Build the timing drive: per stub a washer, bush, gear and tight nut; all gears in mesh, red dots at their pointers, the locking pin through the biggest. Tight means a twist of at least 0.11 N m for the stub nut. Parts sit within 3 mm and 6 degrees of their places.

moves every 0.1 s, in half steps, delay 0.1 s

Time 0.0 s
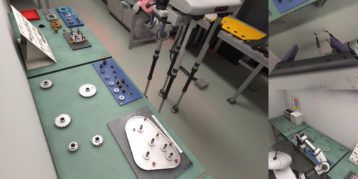C547 R552627506500600500455500589110e504613568

hold
B501502500
B504506501
B508512503
B513518505
B517525506
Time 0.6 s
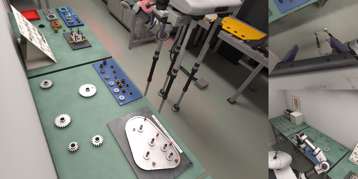C547 R552627502500600499455500589110e503613562

B520530507
B523535508
B526539509
B528542509
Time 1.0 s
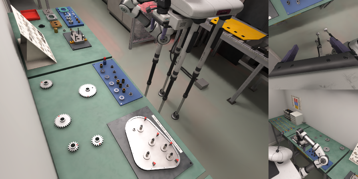C547 R552627486500600500453500588110e502613543

B529544509
B530545510
B530545511
B530545511
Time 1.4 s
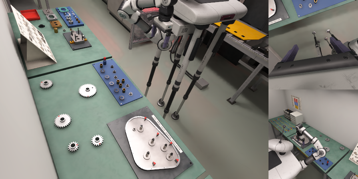C547 R552627465500600500451500587110e501613525

B529543510
B527541509
B525537508
B522533507
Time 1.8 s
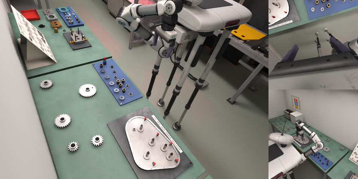C547 R554627439500600500448500585110e500613495

B519528506
B515523505
B511517504
B507510503
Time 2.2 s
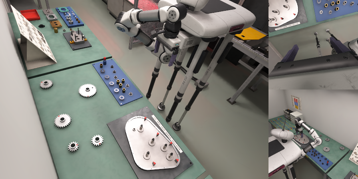C547 R554627425500600500447500585110e500613481

hold
hold
hold
hold
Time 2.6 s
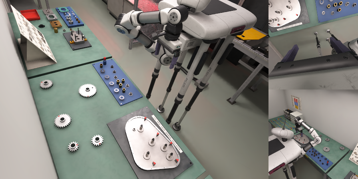C547 R555627423500600500446500584110e500613480

hold
hold
R498500500
R490500501
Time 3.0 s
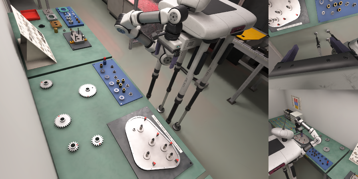C547 R555627423500600500446500584110e500613480

R474500501e499500522
R433500502e499498556
R393500505e504496585
R357504517500502500500e506502603
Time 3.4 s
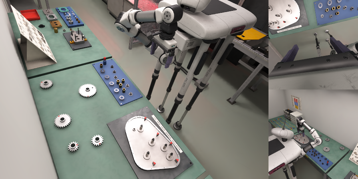C547 R543627423500600500446500584110e500613490

R337512531500502500460e510506606
R331526549500502500460e510518606
R333542565500502502460e506532599
R346562580e505550597
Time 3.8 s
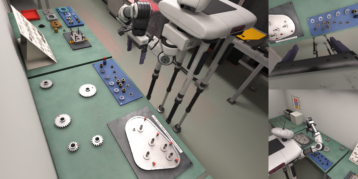C547 R510632431501600500448501585101e501617510

R358580592502500502460e518546603
R375602600502500502460e536534609
R391614606e536546605
R411624606e543544600
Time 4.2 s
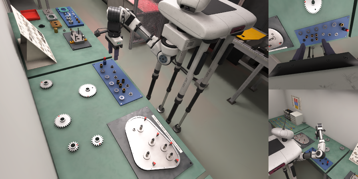C547 R487647448500600500448500585050e505623526

R427630604500502500500e542554590
R446624598e539558577
R459614588
R469596571
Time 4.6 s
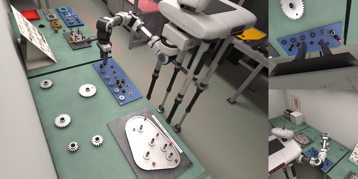C547 R472675470501600500449501586046e514638547

R480578554
R488556533
R494540519
R497522508
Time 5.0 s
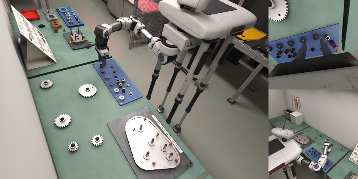C547 R469687478500600500449500586046e517646552

hold
R500502500
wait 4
R503508506
R505518513
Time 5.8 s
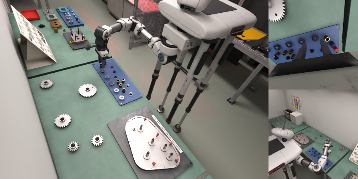C547 R469689478500600500449500586046e517646553

R506538515
R505552513
R503564508
R502562504
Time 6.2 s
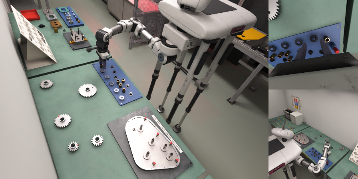C547 R470697481500600500449500586046e519652556

R502548500
R500528498
R500512500
hold
